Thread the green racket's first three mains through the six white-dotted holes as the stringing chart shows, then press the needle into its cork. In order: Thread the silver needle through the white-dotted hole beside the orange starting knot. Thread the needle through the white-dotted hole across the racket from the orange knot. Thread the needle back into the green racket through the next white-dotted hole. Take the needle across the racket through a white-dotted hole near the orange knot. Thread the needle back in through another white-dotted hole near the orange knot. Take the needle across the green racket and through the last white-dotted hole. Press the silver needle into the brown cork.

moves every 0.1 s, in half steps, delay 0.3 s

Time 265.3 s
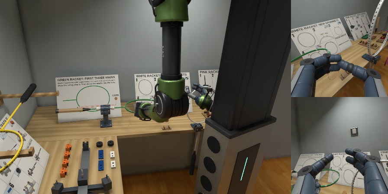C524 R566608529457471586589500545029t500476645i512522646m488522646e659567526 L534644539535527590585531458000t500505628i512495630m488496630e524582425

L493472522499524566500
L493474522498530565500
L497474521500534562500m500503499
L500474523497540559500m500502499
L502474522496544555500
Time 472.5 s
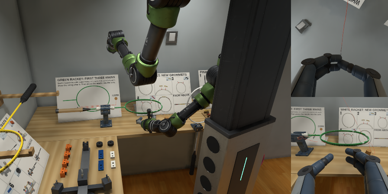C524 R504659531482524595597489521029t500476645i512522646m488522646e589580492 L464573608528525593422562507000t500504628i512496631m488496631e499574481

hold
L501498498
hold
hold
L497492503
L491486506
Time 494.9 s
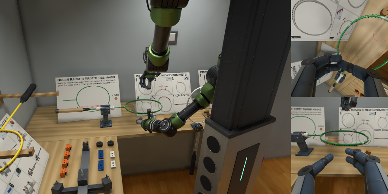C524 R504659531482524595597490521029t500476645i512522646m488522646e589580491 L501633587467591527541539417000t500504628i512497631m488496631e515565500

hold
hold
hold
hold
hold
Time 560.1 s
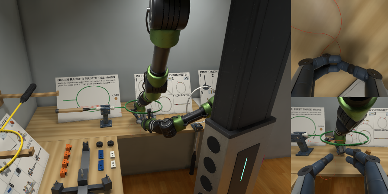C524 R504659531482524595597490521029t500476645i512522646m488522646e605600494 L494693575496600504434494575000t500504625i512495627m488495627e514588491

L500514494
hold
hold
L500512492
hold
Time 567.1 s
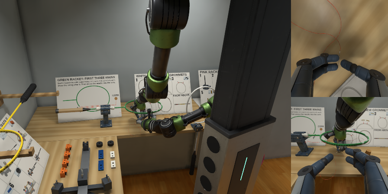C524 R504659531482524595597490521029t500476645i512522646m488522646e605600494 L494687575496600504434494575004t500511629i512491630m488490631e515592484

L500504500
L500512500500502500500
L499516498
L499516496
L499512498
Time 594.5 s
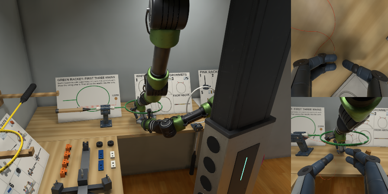C524 R504659531482524595597490521029t500476645i512522646m488522646e605600494 L493691577491599511434486574011t500515630i512486630m488486631e515590487

hold
hold
hold
hold
hold
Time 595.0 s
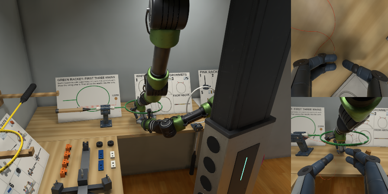C524 R504659531482524595597490521029t500476645i512522646m488522646e605600494 L493691577491599511434486574011t500515630i512486630m488486631e515590487

hold
hold
hold
hold
hold
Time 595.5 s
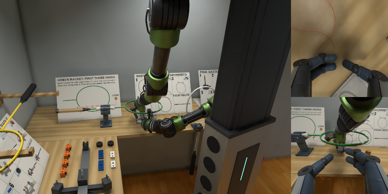C524 R504659531482524595597490521029t500476645i512522646m488522646e605600494 L493691577491599511434486574011t500515630i512486630m488486631e515590487

hold
hold
L501500498
hold
L499502498
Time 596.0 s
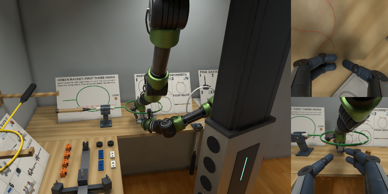C524 R504659531482524595597490521029t500476645i512522646m488522646e605600494 L493691577491599511434486574011t500515630i512486630m488486631e515590487

L500502500
hold
L500502500
L501502498
L501502498
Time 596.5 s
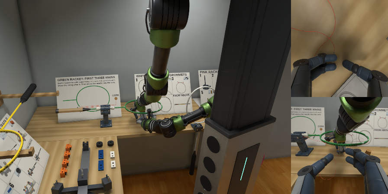C524 R504659531482524595597490521029t500476645i512522646m488522646e605600494 L493691577491599511434486574011t500515630i512486630m488486631e515590488

L501502498
hold
Li500499501m500499501
hold
hold
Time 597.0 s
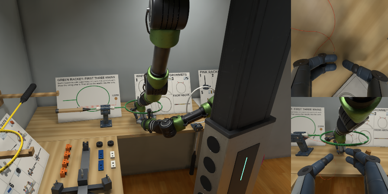C524 R504659531482524595597490521029t500476645i512522646m488522646e605600494 L493691578491599511434486574011t500515630i512487630m488487630e515589489

hold
L501502498500502500500i500499502m500498502
L510500497500506500500
L518502497498512501500
L524502498498516501500
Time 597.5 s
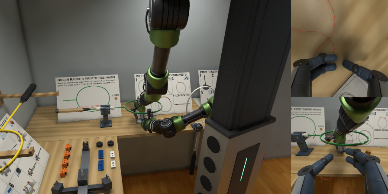C524 R504659531482524595597490521029t500476645i512522646m488522646e605600494 L493691578491599511434486574011t500515630i512487630m488487630e515589489

L529502499500518500500i500498502
L529502501500518500500m500498501
L529502501500518500500m500497501
L529502501500516500500i500497501
L529502501500516500500
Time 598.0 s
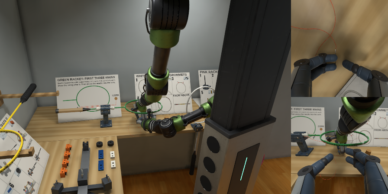C524 R504659531482524595597489521029t500476645i512522646m488522646e605600494 L495691578491599510440486579011t500515630i512487631m488487631e515590488

L531502500500518500500
L531502500500518500500
L531502500500518500500
L531502500502518499500m500498502
L531502498502518499500
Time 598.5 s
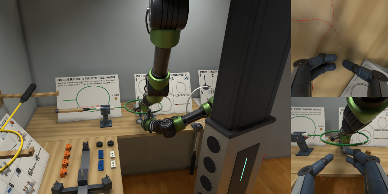C524 R504659531482524595597489521029t500476645i512522646m488522646e605600494 L501692579493599511449487585012t500515630i512486630m488486630e517590487

L529502499500518500500
L529502501500518500500m500498502
L529502501500516500500
Li500498502
hold
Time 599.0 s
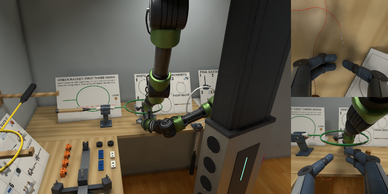C524 R504659531482524595597490521029t500476645i512522646m488522646e605600494 L506692579494599512460486590012t500515630i512486630m488486630e518591485

hold
hold
hold
hold
hold
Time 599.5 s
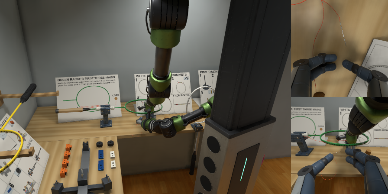C524 R504659531482524595597490521029t500476645i512522646m488522646e605600494 L509691580495599513466486593012t500515630i512486631m488486631e518591485

L501498498
L501494498
L499486498
L499476496
L497468497i500500499m500500499
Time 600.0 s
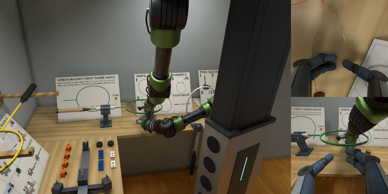C524 R504659531482524595597490521029t500476645i512522646m488522646e605600494 L510691580495599513466486593012t500515630i512486631m488486631e518591485

L494466491i500501499m500501499
L485472489498504499500i500502499
L475480482495506497500m500501499
L466488482493508496500
L463492479491508496500
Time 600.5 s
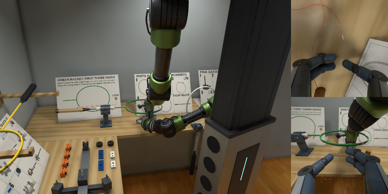C524 R504659531482524595597490521029t500476645i512522646m488522646e605600494 L509687579495599513466486593013t500515630i512485631m488485631e518593481

L461494479491506498500
L461494479491506498500
L466494482493506498500
L471494483
hold
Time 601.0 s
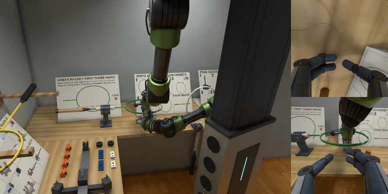C524 R504659531482524595597489521029t500476645i512522646m488522646e605600494 L503685576498600508470491595012t500515630i512486631m488486630e516595477

hold
L497498497
hold
hold
hold
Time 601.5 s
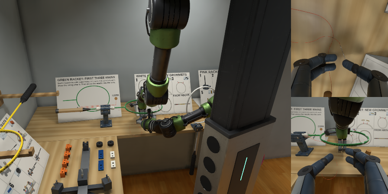C524 R504659531482524595597489521029t500476645i512522646m488522646e605600494 L498684573499600505472495596012t500515630i512486631m488486630e514595475

hold
hold
hold
hold
hold
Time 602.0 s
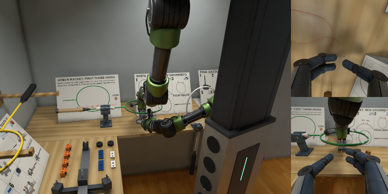C524 R504659531482524595597490521029t500476645i512522646m488522646e605600494 L498684573499600505472495596012t500515630i512486631m488486630e514595475

hold
hold
hold
hold
hold
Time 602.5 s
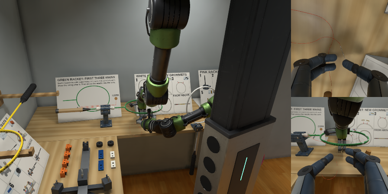C524 R504659531482524595597490521029t500476645i512522646m488522646e605600494 L498684573499600505472495596012t500515630i512486631m488486630e514595475

hold
hold
hold
hold
hold
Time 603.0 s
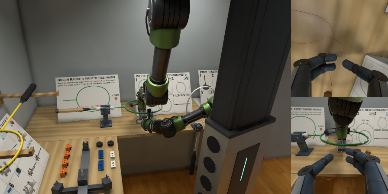C524 R504659531482524595597489521029t500476645i512522646m488522646e605600494 L498684573499600505472495596012t500515630i512486631m488486630e514595475

hold
hold
hold
hold
hold
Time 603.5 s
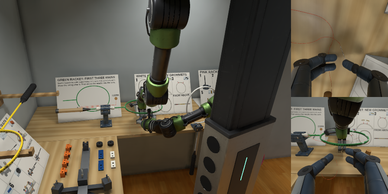C524 R504659531482524595597490521029t500476645i512522646m488522646e605600494 L498684573499600505472495596012t500515630i512486631m488486630e514595475

hold
hold
hold
hold
hold
hold
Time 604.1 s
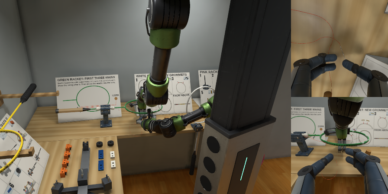C524 R504659531482524595597489521029t500476645i512522646m488522646e605600494 L498684573499600505472495596012t500515630i512486631m488486630e514595475

hold
hold
hold
hold
hold
hold
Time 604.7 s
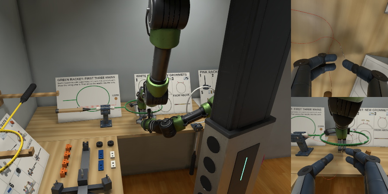C524 R504659531482524595597490521029t500476645i512522646m488522646e605600494 L498684573499600505472495596012t500515630i512486631m488486630e514595475

hold
hold
hold
hold
hold
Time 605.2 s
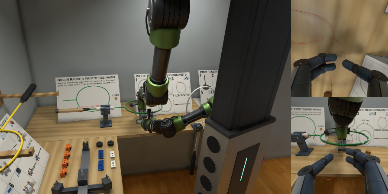C524 R504659531482524595597489521029t500476645i512522646m488522646e605600494 L498684573499600505472495596012t500515630i512486631m488486630e514595475

hold
hold
hold
hold
hold
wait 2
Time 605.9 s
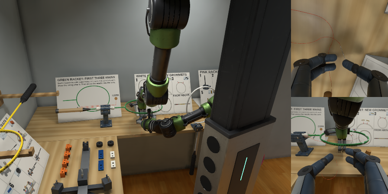C524 R504659531482524595597489521029t500476645i512522646m488522646e605600494 L498684573499600505472495596012t500515630i512486631m488486630e514595475

hold
hold
hold
hold
hold
hold
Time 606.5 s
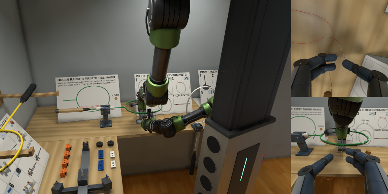C524 R504659531482524595597489521029t500476645i512522646m488522646e605600494 L498684573499600505472495596012t500515630i512486631m488486630e514595475

hold
hold
hold
hold
hold
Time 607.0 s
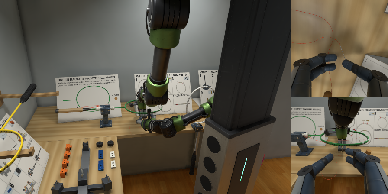C524 R504659531482524595597489521029t500476645i512522646m488522646e605600494 L498684573499600505472495596012t500515630i512486631m488486630e514595475

hold
hold
hold
hold
hold
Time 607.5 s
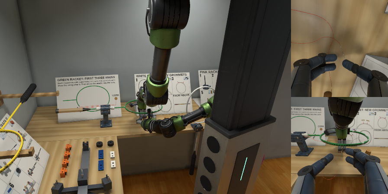C524 R504659531482524595597489521029t500476645i512522646m488522646e605600494 L498684573499600505472495596012t500515630i512486631m488486630e514595475

hold
hold
hold
hold
hold
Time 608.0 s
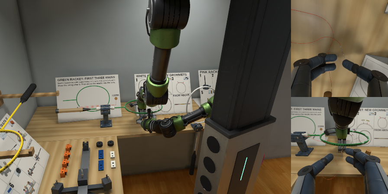C524 R504659531482524595597490521029t500476645i512522646m488522646e605600494 L498684573499600505472495596012t500515630i512486631m488486630e514595475

hold
hold
hold
hold
hold
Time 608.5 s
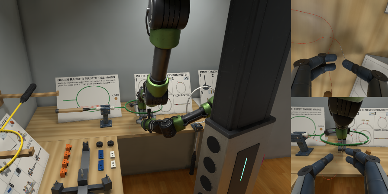C524 R504659531482524595597490521029t500476645i512522646m488522646e605600494 L498684573499600505472495596012t500515630i512486631m488486630e514595475

hold
L500490500500498500500t500499500i500501499m500502500
L499478502498494501500t500498499i500502499
L497458505498488499500t500499500i500501500m500500501
L500440506498482499500m500501500
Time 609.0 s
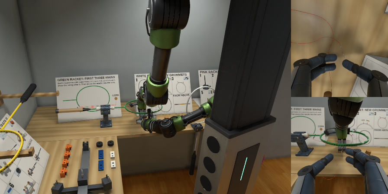C524 R504659531482524595597490521029t500476645i512522646m488522646e605600494 L498684573499600505472495596012t500515630i512486631m488486630e514595475

L500428506498474499500
L501420504498464499500
L501422502496446499500
L502424499495430497500
L502434499495418497500
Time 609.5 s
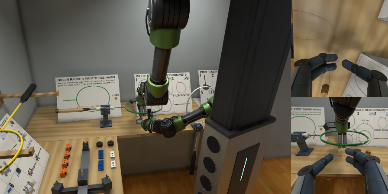C524 R504659531482524595597489521029t500476645i512522646m488522646e605600494 L497677574499600504464496593009t500514629i512487631m488487631e514596474

L502442499495414497500
L501458498494412493500
L501472498495412489500
L499482496496412486500
L499488496498412484500
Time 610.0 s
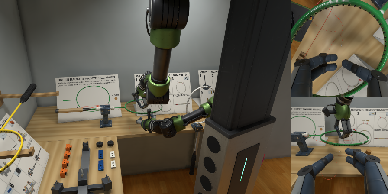C524 R504659531482524595597489521029t500476645i512522646m488522646e605600494 L498663574500600501428500569009t500514630i512487631m488488631e516595477

L498490494498414484500
L499492496498414484500
L499494496498414484500
L499496496498412484500
L498496494500412484500
